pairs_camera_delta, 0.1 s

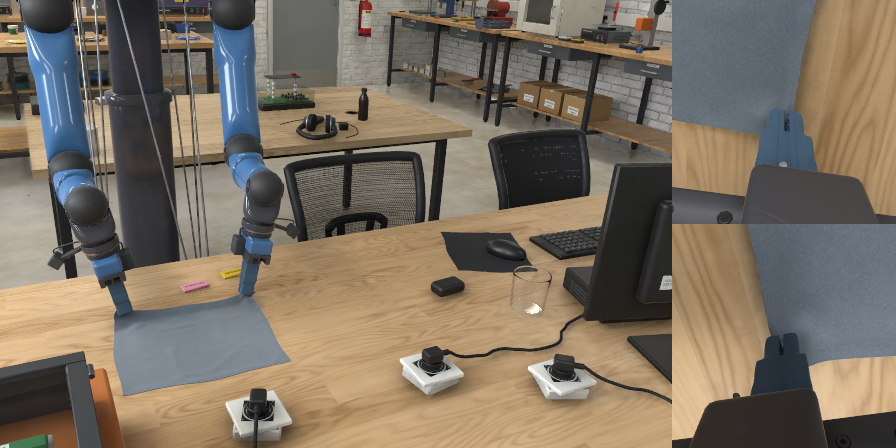R -425 166 1281, 18 90 41, 39 32 -87, 2. L -193 137 1375, -21 94 26, -39 -32 87, 2. Camera 696, 4 -92 -38

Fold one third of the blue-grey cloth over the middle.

R: position x=-2 y=-2 z=+6 rotation rx=-0.9 ry=-0.3 rz=-0.6 grip=+1 | L: position x=-3 y=-4 z=+8 rotation rx=-0.9 ry=-0.3 rz=-0.6 grip=+1
